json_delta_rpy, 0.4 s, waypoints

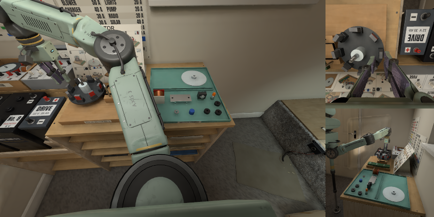R 684 420 147, 0 0 -100, 0 100 0, 21. Base. Head -3 52. Camera 232 -4 468, 62 -4 -78, -6 -100 0

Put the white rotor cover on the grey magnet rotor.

{"arm": {"position": {"x": 15.4, "y": -81.0, "z": 40.0}, "rotation": {"roll": -0.1, "pitch": 0.0, "yaw": 0.0}, "grip": 0.38}, "base": {"forward": 0.2, "left": 0.6, "turn_left": 0.0}, "head": {"pan": 0.2, "tilt": -0.1}}
